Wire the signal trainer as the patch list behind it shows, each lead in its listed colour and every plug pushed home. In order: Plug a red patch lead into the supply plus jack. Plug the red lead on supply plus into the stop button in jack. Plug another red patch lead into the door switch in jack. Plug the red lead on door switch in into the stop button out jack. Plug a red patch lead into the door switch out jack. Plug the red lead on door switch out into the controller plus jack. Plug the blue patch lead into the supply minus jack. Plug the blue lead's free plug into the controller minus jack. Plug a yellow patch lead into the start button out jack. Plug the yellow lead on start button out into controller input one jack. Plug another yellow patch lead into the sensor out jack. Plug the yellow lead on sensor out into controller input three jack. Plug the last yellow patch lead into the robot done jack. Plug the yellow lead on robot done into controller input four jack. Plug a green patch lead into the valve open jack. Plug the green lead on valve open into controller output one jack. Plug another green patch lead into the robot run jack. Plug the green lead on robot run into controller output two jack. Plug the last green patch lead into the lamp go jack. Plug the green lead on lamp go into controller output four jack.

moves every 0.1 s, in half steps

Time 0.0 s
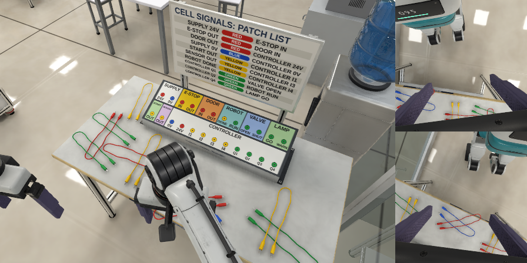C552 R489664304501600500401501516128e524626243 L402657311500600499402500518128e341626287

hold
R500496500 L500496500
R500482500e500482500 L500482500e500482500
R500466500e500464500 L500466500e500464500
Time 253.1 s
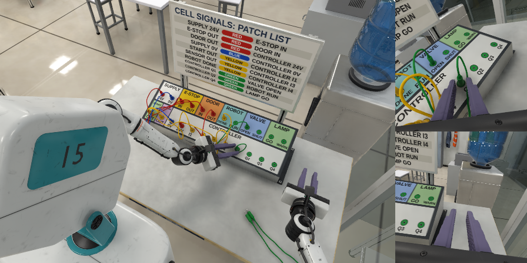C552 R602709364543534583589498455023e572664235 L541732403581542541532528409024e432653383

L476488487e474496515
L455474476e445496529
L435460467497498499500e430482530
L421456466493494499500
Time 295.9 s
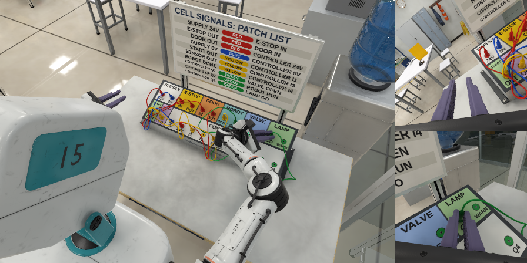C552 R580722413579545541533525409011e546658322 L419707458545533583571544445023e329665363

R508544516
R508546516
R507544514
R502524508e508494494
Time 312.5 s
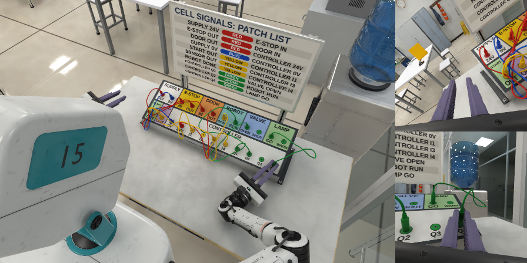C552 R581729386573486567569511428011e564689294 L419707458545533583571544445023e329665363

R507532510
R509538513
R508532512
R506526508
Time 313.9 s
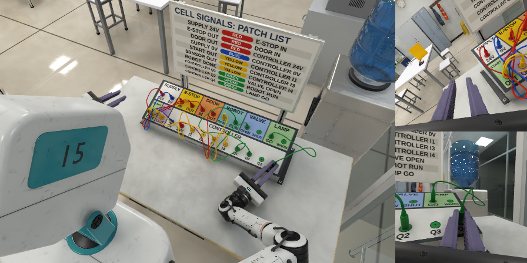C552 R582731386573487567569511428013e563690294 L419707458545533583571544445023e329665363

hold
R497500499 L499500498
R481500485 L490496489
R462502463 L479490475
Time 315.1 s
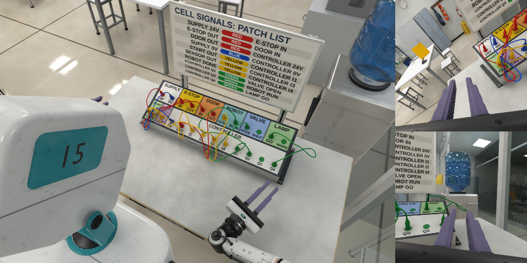C552 R572717354573488567569511428023e572687268 L404701442545533583571544445023e318666340

R524442441
R521456452
R512474470
hold
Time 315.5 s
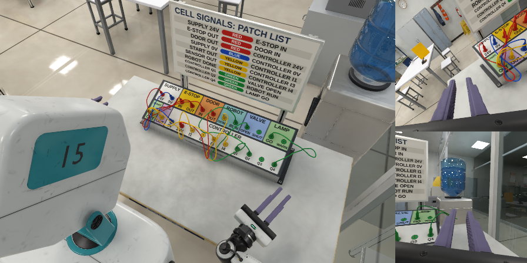C552 R576707343573487567569511428023e574680253 L404701442545533583571544445023e318666340

hold
hold
hold
R495514521492492502500
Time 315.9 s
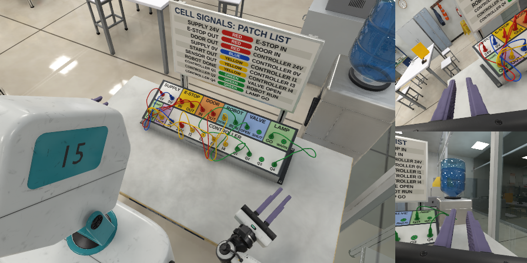C552 R576707343573487567568511428023e574680253 L404701442545533583571544445023e318666340

R488530544481484507500
R486538558472476511500
R485544565464470513500
R492548569460466513500
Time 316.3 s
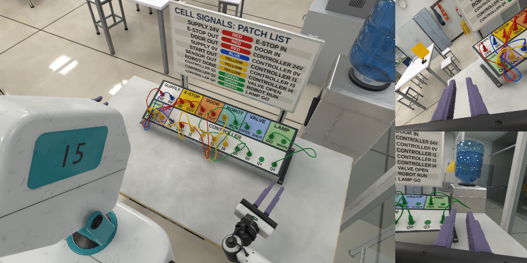C552 R573715355561506579579503439023e574676252 L404701442545533583571544445023e318666340

R498550572462468514500
R507548577474476511500e506478526
R515542580486486507500e505494555
R520534568
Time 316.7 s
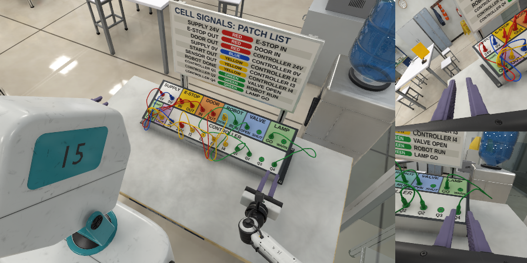C552 R575725372545526585588498453023e575672257 L404701442545533583571544445023e318666340

R518524549
R511514526
hold
hold
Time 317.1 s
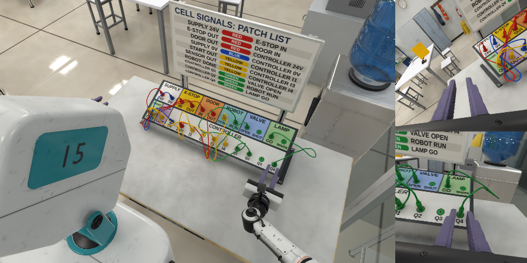C552 R577729379545527585589498454023e575674263 L404701442545533583571544445023e318666340

hold
R507506510
R513512522
R513516527
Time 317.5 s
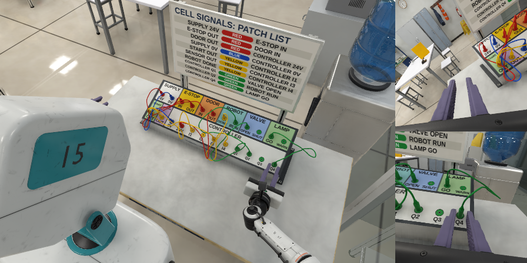C552 R579730382545527585589498454023e575674265 L404701442545533583571544445023e318666340

R512516523
R507510514
hold
hold
hold
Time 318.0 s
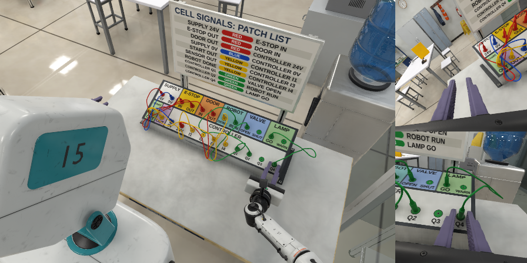C552 R580732385545527585589498454023e575675267 L404701442545533583571544445023e318666340

R500500500500500500477
R502500499
hold
hold
hold
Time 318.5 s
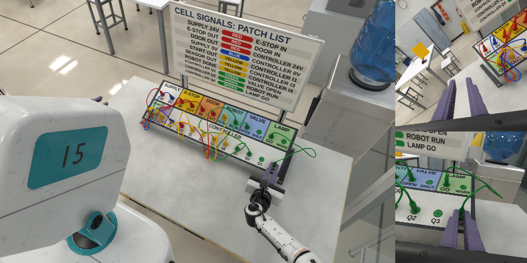C552 R580732385545527585589498454011e575675267 L404701442545533583571544445023e318666340

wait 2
R502502499
R503508501
R503516505
R504524507498500501500
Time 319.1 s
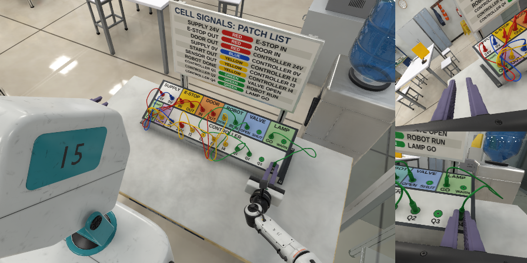C552 R580732385545526586589498454011e575676268 L404701442545533583571544445023e318666340

R506534508
R506538508
hold
R504530504
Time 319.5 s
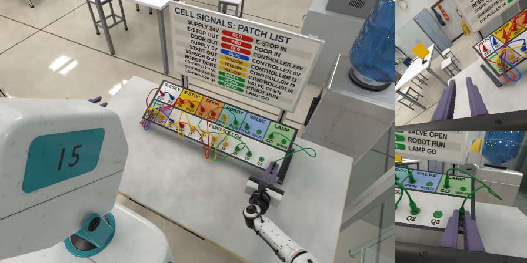C552 R580732385545522586589498454011e574678268 L404701442545532583571544445023e318666340

R502512499
R501504497
R502502499
hold
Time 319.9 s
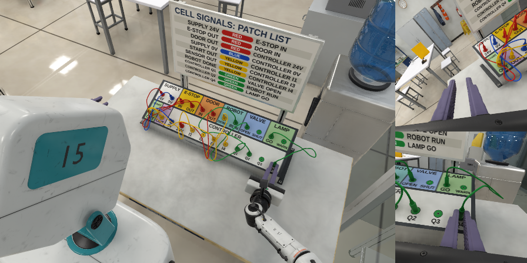C552 R580732385544527585589499454011e575676267 L404701442545533583571544445023e318666340

hold
R503502501498500501524
hold
hold
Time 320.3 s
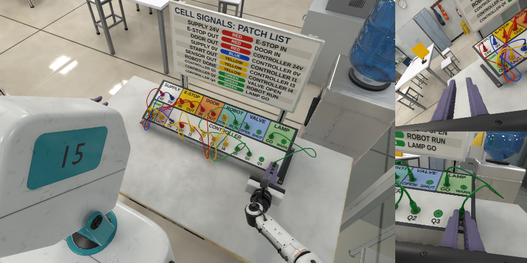C552 R580732385544528586589499455012e575676267 L404701442545533583571544445023e318666340

R502502499
hold
hold
R496498497
R484490477
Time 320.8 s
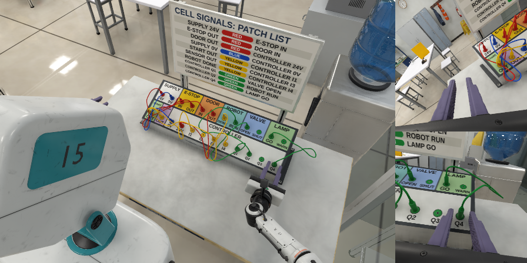C552 R580732385544528585589499454035e575676267 L404701442545533583571544445023e318666340

R472482453e503488465
R468474440e503484452
R473468435e500484442
R492458435
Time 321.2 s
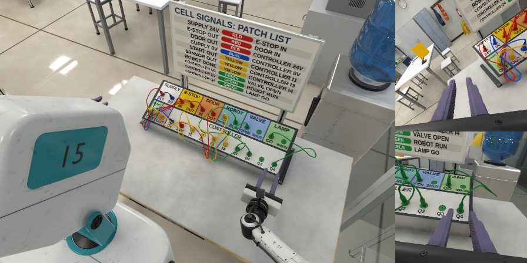C552 R574727372544528585589499454035e575672256 L404701442545533583571544445023e318666340

R517446436
R538436437
R547434437
R549438438
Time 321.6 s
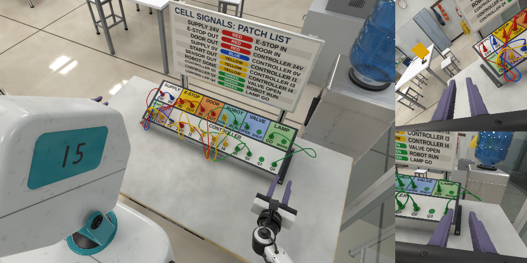C552 R581714358544528585589499454035e571667233 L404701442545533583571544445023e318666340

R549442440
R542450450
R532460462
R519476480
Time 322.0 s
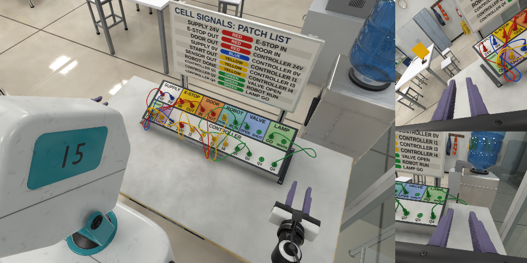C552 R590703347544528585589499455035e562665216 L404701442545533583571544445023e318666340

R507492492
R502500499
hold
hold
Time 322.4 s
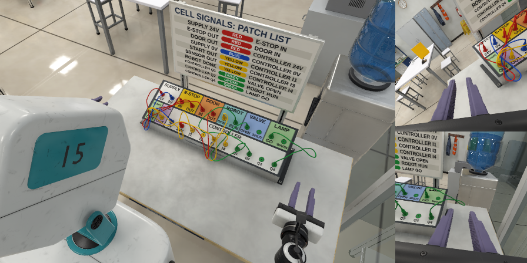C552 R591702346544528585589499454035e561665215 L404701442545533583571544445023e318666340

hold
hold
hold
hold
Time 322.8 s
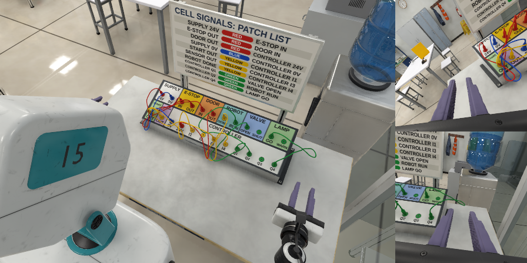C552 R591702346544528585589499454035e561665215 L404701442545533583571544445023e318666340

hold
hold
hold
hold
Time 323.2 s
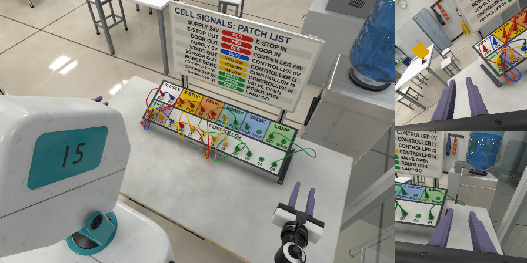C552 R591702346544528585589499454035e561665215 L404701442545533583571544445023e318666340

done
